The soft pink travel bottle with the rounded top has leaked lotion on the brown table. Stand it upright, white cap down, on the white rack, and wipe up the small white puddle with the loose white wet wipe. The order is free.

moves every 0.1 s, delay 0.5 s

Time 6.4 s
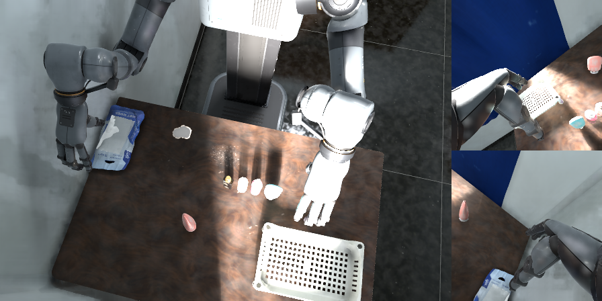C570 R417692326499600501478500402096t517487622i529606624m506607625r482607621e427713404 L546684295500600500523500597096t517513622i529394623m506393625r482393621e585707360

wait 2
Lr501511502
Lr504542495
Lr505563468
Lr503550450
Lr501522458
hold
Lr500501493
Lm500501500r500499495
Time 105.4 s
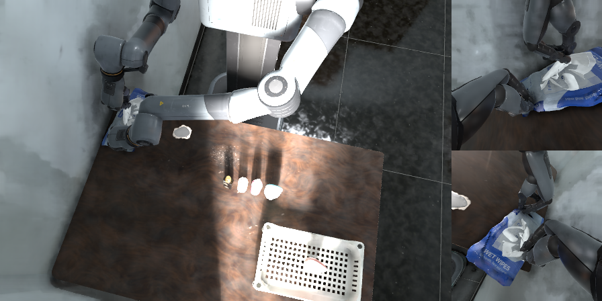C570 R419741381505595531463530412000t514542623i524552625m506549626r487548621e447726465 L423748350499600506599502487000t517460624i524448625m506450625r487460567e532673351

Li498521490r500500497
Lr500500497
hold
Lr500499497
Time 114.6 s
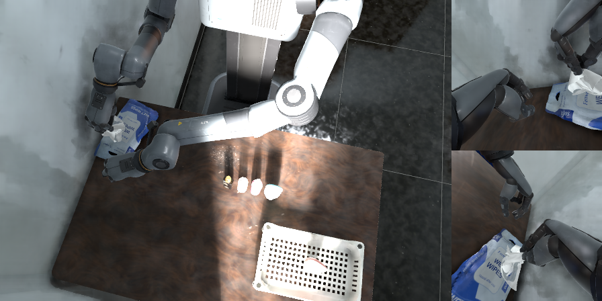C570 R412732356486599498464493407000t513542623i524551625m506549626r487548621e443727456 L420738326471595512592524531015t517469623i525438624m506438625r487460567e542674345

hold
hold
hold
hold
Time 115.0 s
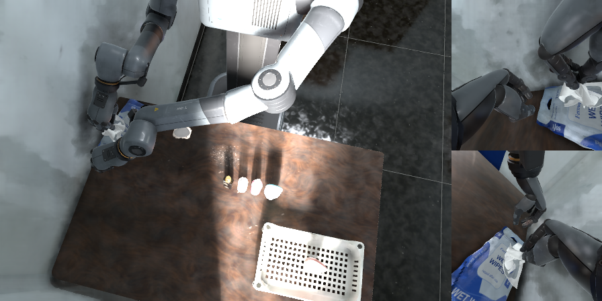C570 R412733357486599498464493407000t513542623i524551625m506549626r487548621e444727458 L412739332485599508595512528015t517469623i525438624m506438625r487460567e529670352

L500500501
R500496500
R500490499499500500500
R500485498
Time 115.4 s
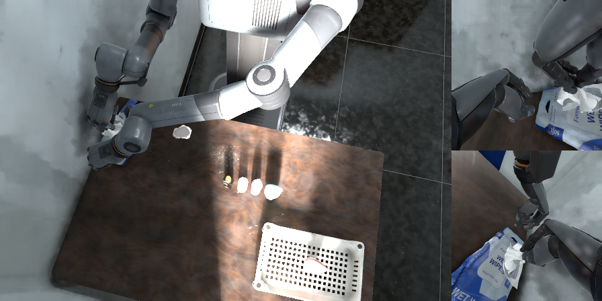C570 R412733357486599498464493407000t513542623i524551625m506549626r487548621e444727458 L411739333487599507596511527015t517469623i525438624m506438625r487460567e525670354

R500482498499500500500
R499481498498500500500
R499481498
R500481498499500500500
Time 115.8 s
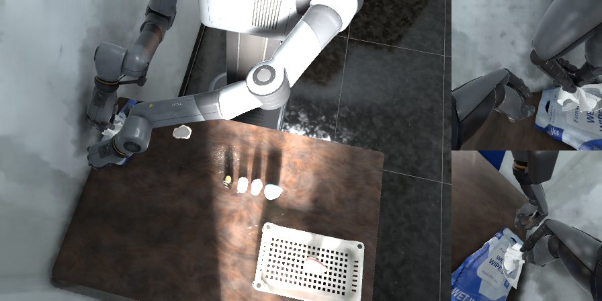C570 R412732357486599498464493407000t513542623i524551625m506549626r487548621e444727458 L411739333487599507596511527015t517469623i525438624m506438625r487460567e526670354

R500483498499500500500
R500487499499500500500
hold
R500498500
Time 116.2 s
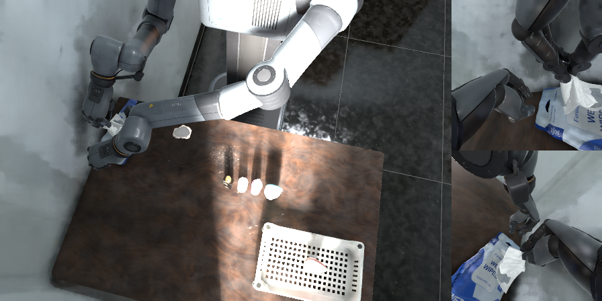C570 R412724356486599496464491407000t513542623i524551625m506549626r487548621e442727454 L411739333487599507596511527015t517469623i525438624m506438625r487460567e526670354

hold
hold
hold
hold
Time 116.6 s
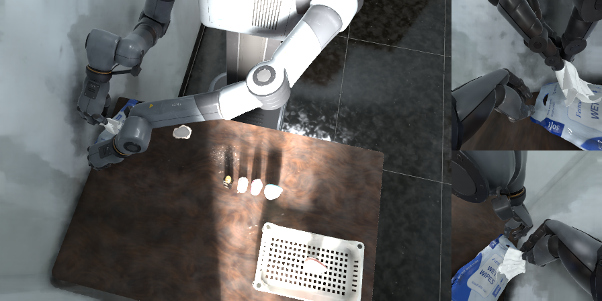C570 R412718355486599494464490407000t513542623i524551625m506549626r487548621e439727450 L411739333487599507596511527015t517469623i525438624m506438625r487460567e526670354

hold
hold
L509498497499500505500
L519496495498501510500e534500476
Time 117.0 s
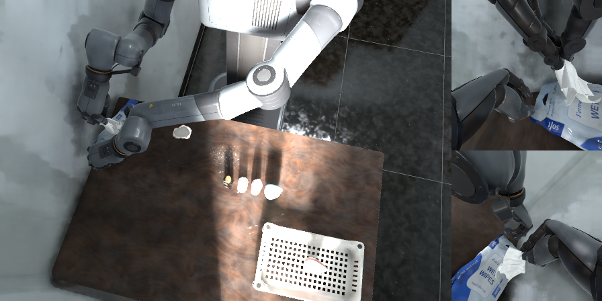C570 R412718355486599494464490407000t513542623i524551625m506549626r487548621e439727450 L411739333487599507596511527015t517469623i525438624m506438625r487460567e526670354

L528495494499501513500
L532495495499502515500
L532496495498502517500
R500499500 L531496497498502517500
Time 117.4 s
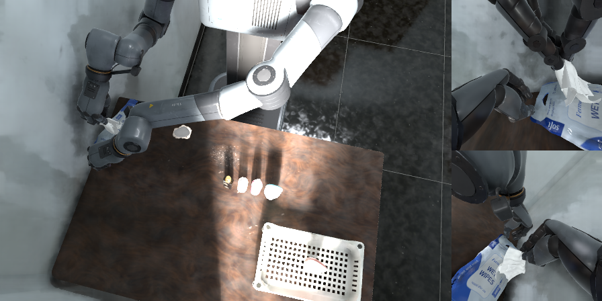C570 R411718356487599494464490407000t513542623i524551625m506549626r487548621e439727450 L412738333484599506595514527014t517469623i525438624m506438625r487460567e528670352

R498500496 L527497504499503514500
R497500491 L522498512499504510500
R496500488 L515499521500506506500
R496500488 L509500527500507502500
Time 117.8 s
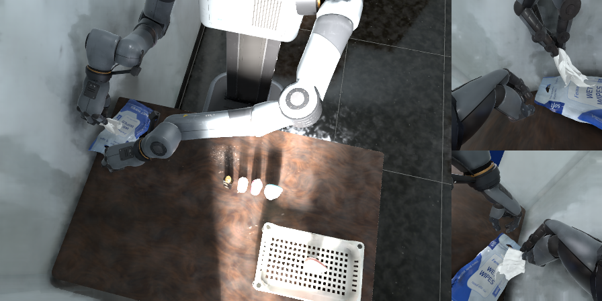C570 R412718355486599494464490407000t513542623i524551625m506549626r487548621e439728450 L422736330466594504591532525014t517469623i525438624m506438625r487460567e545675345

R496500489 L504500530500507500500
R497500489 L500500530500507500500
R497500488 L494500528
R496500488499500500500 L489500524
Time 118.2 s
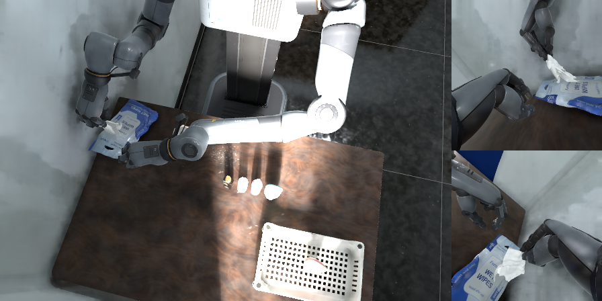C570 R411718352486599494464490407000t513542623i524551625m506549626r487548621e438727446 L433734335449586505585549519014t517469623i525438624m506438625r487460567e566692347

R496500489 L487500519
R497500490 L487500514
R499499493 L492500508
L497500502
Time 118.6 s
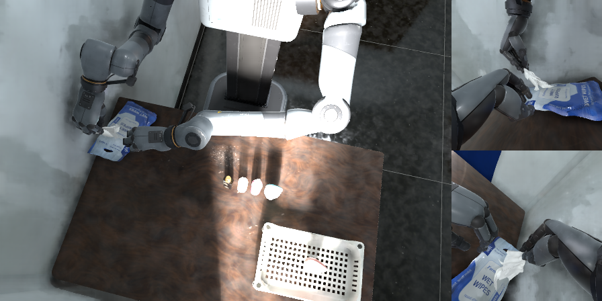C570 R409718347486599494464490407000t513542623i524551625m506549626r487548621e436727443 L433734347449586509586550511014t517469623i525438624m506438625r487460567e567692347

R500499500
hold
hold
hold
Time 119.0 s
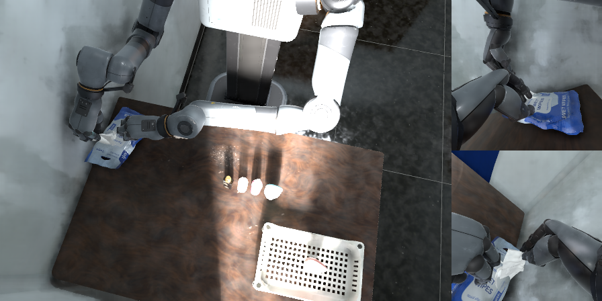C570 R408719343487599494464490407000t513542623i524551625m506549626r487548621e435727439 L428734354449586510586550511014t517469623i525438624m506438625r487460567e563697350

hold
hold
L494504503
L488509506
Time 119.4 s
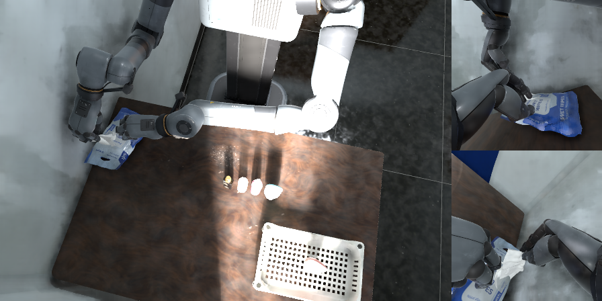C570 R408719342487599494464489407000t513542623i524551625m506549626r487548621e435727438 L428734354449586509586550511014t517469623i525438624m506438625r487460567e562697350

L485512507
L485513506500501499500
L489512505499501493500
L492511503498501488500
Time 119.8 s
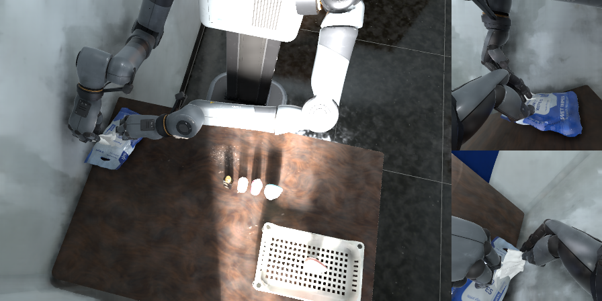C570 R408719342486599494464489407000t513542623i524551625m506549626r487548621e435727438 L427734354449586509586550511014t517469623i525438624m506438625r487460567e562697350

L495510502498501485500
L497510501498501484500e473457488
L497509501497502485500e471455492
L498508500497502486500e473462498
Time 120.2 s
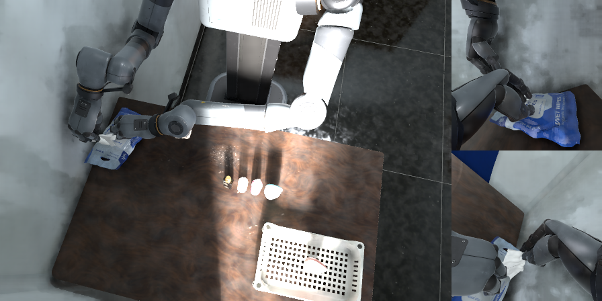C570 R408719342486599494464489407000t513542623i524551625m506549626r487548621e435727438 L421740357451587510587548510014t517469623i525438624m506438625r487460567e555700353

L500506500499501491500m500500499e483478501
Le494493501
Lt500503501
L501502500
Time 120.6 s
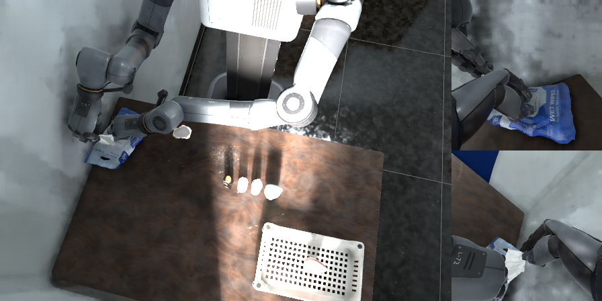C570 R408719342486599494464489407000t513542623i524551625m506549626r487548621e435726438 L420745358472596508596528507013t517468623i525438624m506438625r487460567e545685349

Lt499504502m500500501
Lt499505502
hold
Lt500505500
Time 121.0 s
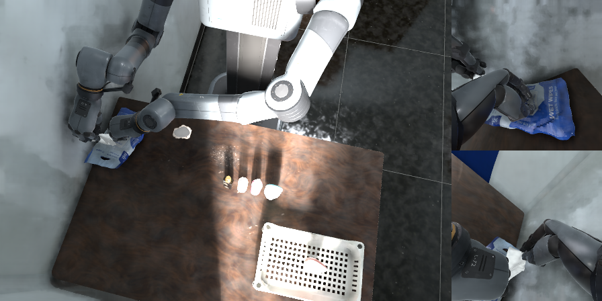C570 R408719343486599494464489407000t513542623i524551625m506549626r487548621e435726439 L420747357482598506598517505012t517466623i525438624m506438624r487460567e537674348

L501503500t500505500
L501506500t500506500
L500508500
hold
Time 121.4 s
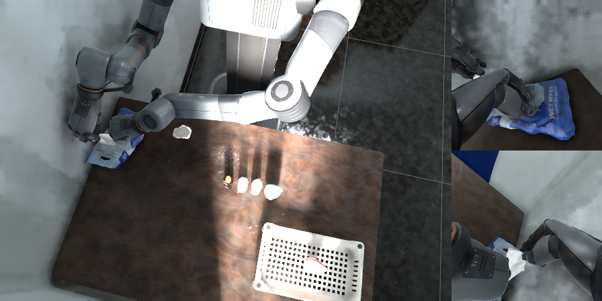C570 R408719343487599494464489407000t513542623i524551625m506549626r487548621e435726439 L420747358482598506598517505012t517467624i525438624m506438624r487460567e537674348

Lt500506501i500499500
Lt500499500i500501500m500502499r500500499
Lt500494499i500503500m500504499r500500497
R500500498 Lt501489497i500505499m500506498
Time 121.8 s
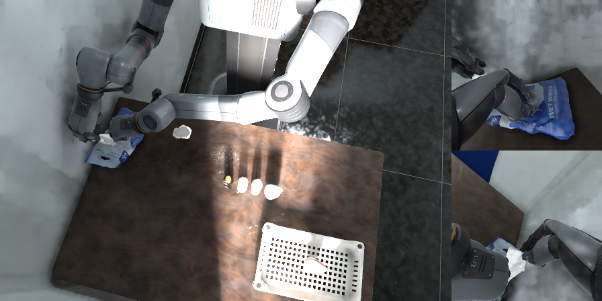C570 R408719343487599494464489407000t513542623i524551625m506549626r487548621e435726439 L420747357482598506598518505013t517467623i525438624m506438624r487460567e537675348

R499502493 Lr500500497
R497503489 Lt501497499m500503499r500500497
R496504487 L501503500t500502501i500500501m500501500r500500497
R497504486 Lt500504502i500499501m500500501r500500497
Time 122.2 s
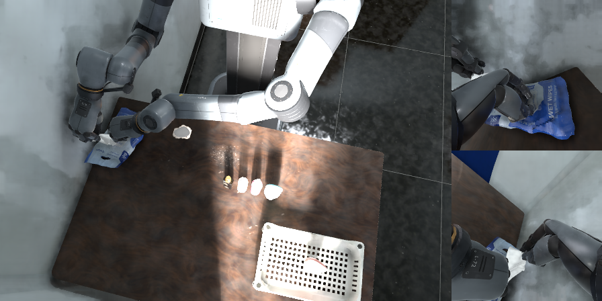C570 R408719343487599494464489407000t513542623i524551625m506549626r487548621e435726439 L420748357482598506598518505011t517466622i525439624m506439624r487459566e537675348

R497504486 Lt500504502
R497504486 Lt500504502r500499499
R497503486 Lr500499501
R497504486 Lr500500502
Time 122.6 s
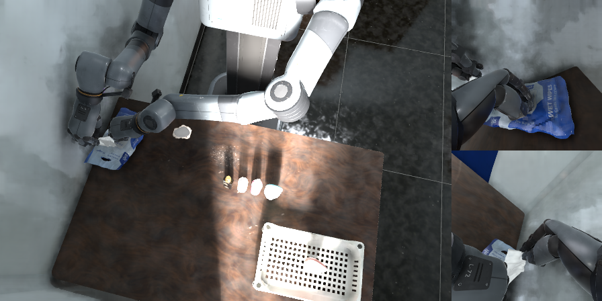C570 R407720339487599494464489407000t513542623i524551625m506549626r487548621e434726437 L420748357482598506598517505001t518459621i525442623m506442623r487459562e537675348

R497504486 Lr500500503
R497504486
R497503485 Lt499504501r500500502
R496503485 Lr500501502
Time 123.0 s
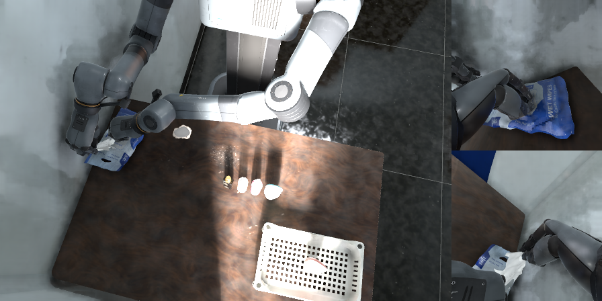C570 R405722333487599494464490407000t513542623i524551625m506549626r487548621e433725432 L420748357482598506598518505004t517461622i525441624m506441624r487459560e537675348

R497504486
R498505489 Lt500504501
R499503495 Lr500500501
R500501499
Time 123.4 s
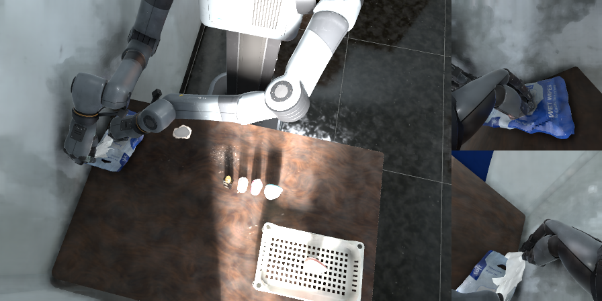C570 R404724326487599494464489407000t513542623i524551625m506549626r487548621e433724427 L420748357482598506598518505004t517461622i525441624m506441624r487459563e537675348

hold
hold
hold
hold
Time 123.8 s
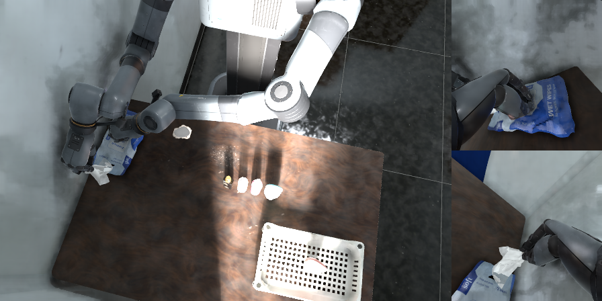C570 R403726322486599494464489407000t513542623i524551625m506549626r487548621e432724424 L420748357482598506598517505004t517461622i525441624m506441624r487460565e537675348

hold
hold
hold
hold
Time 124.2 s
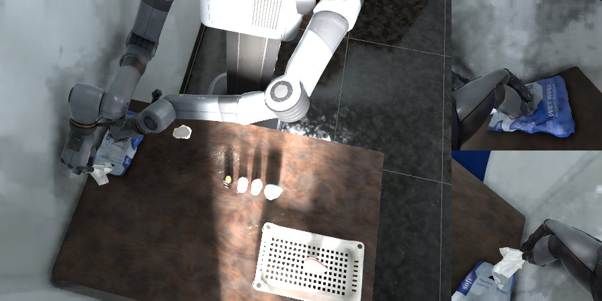C570 R403726322486599494464489407000t513542623i524551625m506549626r487548621e432724424 L420748357482598506598517505004t517461622i525441624m506441624r487460565e537675348

hold
hold
R500499500
R501493499 L501501501t500505501i500498500m500500501
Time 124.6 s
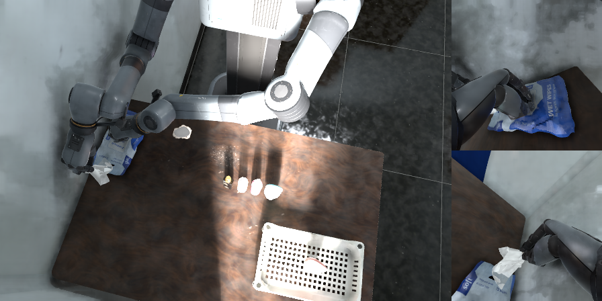C570 R403726322486599494464489407000t513542623i524551625m506549626r487548621e432724424 L420748357482598506598517505004t517462622i525441624m506441624r487460565e537675348

R502486499 L501499501t500509501i501494500m500495500r500500501
R503483499 L500494500t500513501i501490500m500491500
R504484499 L501489500t499514501i501491500m500490500r500500501
R502490500 L504485500500499502500t499513501i501494500m500491500
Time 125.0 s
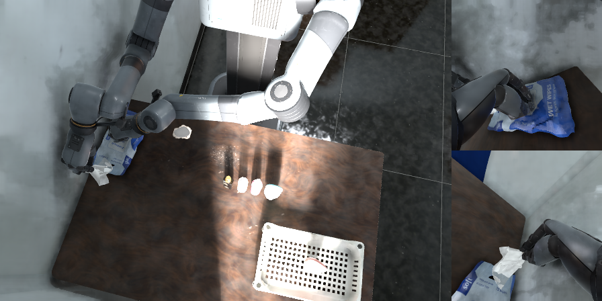C570 R403726322487599494464489407000t513542623i524551625m506549626r487548621e432724424 L420748357482598506598517505004t517462622i525441624m506441624r487460565e537675348

L507483499500498505500t499509501m500494501
L514483498501498510500t500503500m500499500
L520483497501497514500t500499500
L521485496501496514500m500501500
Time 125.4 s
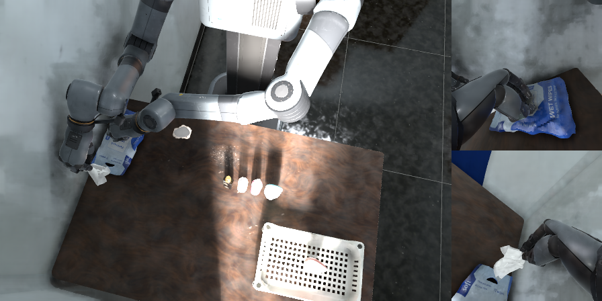C570 R404720321486599494464489407000t513542623i524551625m506549626r487548621e431723422 L420746357483598506598517505016t517467622i525434624m506437624r487460566e537674348

L517488497501496512500
L509493499
hold
L500500500500500501500
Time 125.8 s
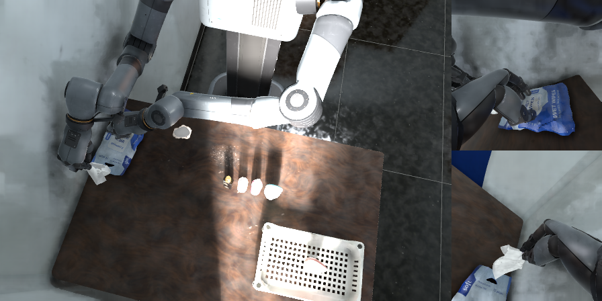C570 R404719322487599494464489407000t513542623i524551625m506549626r487548621e431722421 L424739357472596506596527508032t516478623i526430624m506429624r487460566e546678345

L500500500
hold
hold
hold
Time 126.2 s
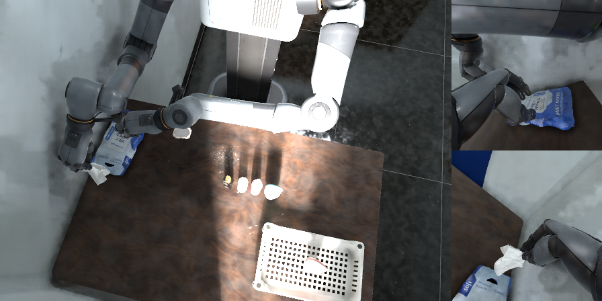C570 R405718321486599494464489407000t513542623i524551625m506549626r487548621e431722421 L429734356459591506591540513030t517477623i526430624m506430624r487460566e560690347

hold
hold
hold
hold
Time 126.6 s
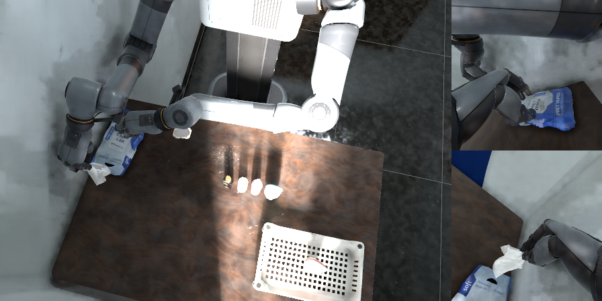C570 R404719321486599494464489407000t513542623i524551625m506549626r487548621e431722421 L429734356458591506590541513030t517477623i526430624m506430625r487460566e560691347

hold
hold
hold
hold
